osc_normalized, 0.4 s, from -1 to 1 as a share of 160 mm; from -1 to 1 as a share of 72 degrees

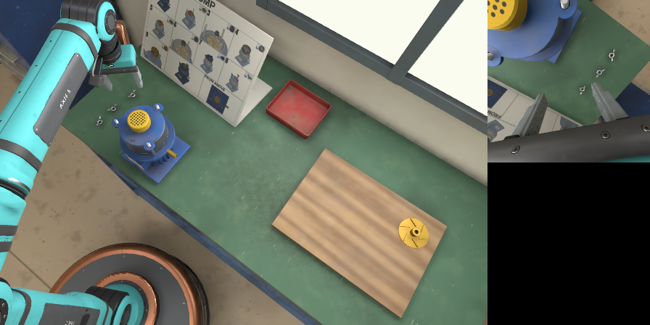R 638 56 183, 1 0 -100, -39 92 0, 68. Camera 226 -367 922, 36 8 -93, 27 -96 2

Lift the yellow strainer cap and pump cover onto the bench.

[-0.392, -0.343, 0.188, -0.006, 0.000, 0.300, -0.24]
